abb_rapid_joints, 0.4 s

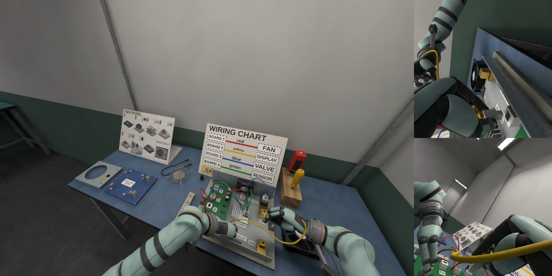R joints -9 19 11 121 118 -77 -28, 352 -183 163, 25 72 -65, 52 47 72, 0, tips -4 38 99, 16 35 101, 5 38 53. L joints 22 15 -44 110 58 -68 -41, 363 -74 70, 50 -25 -83, 26 96 -13, 1, tips 13 -29 104, 13 -48 105, 5 -38 53. Torso joints 296. Base. Camera 120 2 643, 83 3 -56, 3 -100 0
T_ROB_R: MoveAbsJ [-8.7,18.6,11.0,121.1,117.8,-76.8,-28.5], vmax, fine, tool0;
T_ROB_R: g_MoveTo 0.0;
T_ROB_R: Set_thumb [-3.9,38.2,99.5];
T_ROB_R: Set_index [15.8,35.0,101.0];
T_ROB_R: Set_middle [5.3,37.6,52.7];
T_ROB_L: MoveAbsJ [21.9,14.6,-44.4,110.1,57.7,-67.8,-40.9], vmax, fine, tool0;
T_ROB_L: g_MoveTo 0.9;
T_ROB_L: Set_thumb [13.1,-29.5,103.9];
T_ROB_L: Set_index [13.4,-48.4,104.8];
T_ROB_L: Set_middle [5.5,-37.7,53.0];
Set_torso [296.0];
Set_base [0.0,0.0,0.0];

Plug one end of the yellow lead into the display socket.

T_ROB_R: MoveAbsJ [-8.5,18.8,10.8,121.0,117.6,-76.8,-28.1], vmax, fine, tool0;
T_ROB_R: Set_thumb [14.6,57.3,92.4];
T_ROB_R: Set_index [18.6,21.8,92.6];
T_ROB_R: Set_middle [5.3,37.5,52.6];
T_ROB_L: MoveAbsJ [21.7,14.7,-44.6,109.8,57.5,-67.3,-41.5], vmax, fine, tool0;
T_ROB_L: g_MoveTo 0.0;
T_ROB_L: Set_thumb [15.5,-45.7,97.7];
T_ROB_L: Set_index [16.2,-33.2,98.4];
Set_base [0.0,0.1,0.0];
